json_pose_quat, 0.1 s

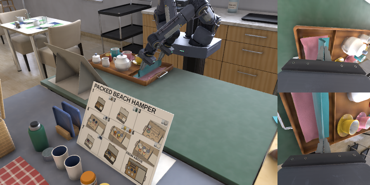R 326 -30 89, 0 -45 -89, 0 -89 45, 2. L 535 -30 90, 0 -45 -90, 0 -90 45, 2. Base. Camera 1587 843 711, -65 -56 -51, -64 77 -3
{"right": {"position": [0.326, -0.030, 0.089], "rotation": [0.230, 0.973, 0.002, 0.000], "gripper": 0.002}, "left": {"position": [0.535, -0.030, 0.090], "rotation": [0.229, 0.974, -0.001, 0.002], "gripper": 0.002}, "base": [0.000, 0.000, 0.000]}

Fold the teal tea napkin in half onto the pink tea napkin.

{"right": {"position": [0.326, -0.022, 0.079], "rotation": [0.268, 0.963, 0.002, 0.000], "gripper": 0.000}, "left": {"position": [0.534, -0.022, 0.081], "rotation": [0.270, 0.963, 0.000, 0.002], "gripper": 0.000}}
